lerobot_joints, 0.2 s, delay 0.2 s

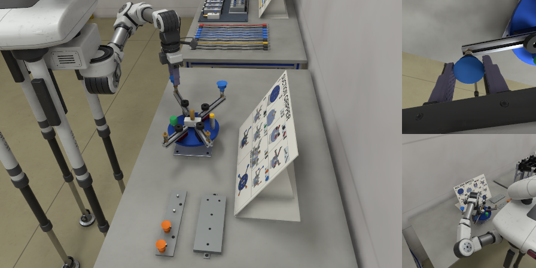R joints -84 105 58 137 56 99 96, 503 47 187, 0 0 -100, 41 -91 0, 40. Torso joints 592. Base. Camera 661 -1060 820, -5 77 -63, 100 2 -5
{"j1.pos": -84.3, "j2.pos": 104.7, "j3.pos": 57.6, "j4.pos": 137.5, "j5.pos": 55.8, "j6.pos": 99.3, "j7.pos": 95.7, "grip.pos": 37, "t1.pos": 591.8, "forward.pos": 0.0, "left.pos": 0.0, "turn_left.pos": 0.0}

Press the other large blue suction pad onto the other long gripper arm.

{"j1.pos": -84.3, "j2.pos": 104.3, "j3.pos": 58.3, "j4.pos": 137.9, "j5.pos": 56.6, "j6.pos": 99.0, "j7.pos": 95.6, "grip.pos": 28, "t1.pos": 591.8, "forward.pos": 0.1, "left.pos": 0.1, "turn_left.pos": 0.0}
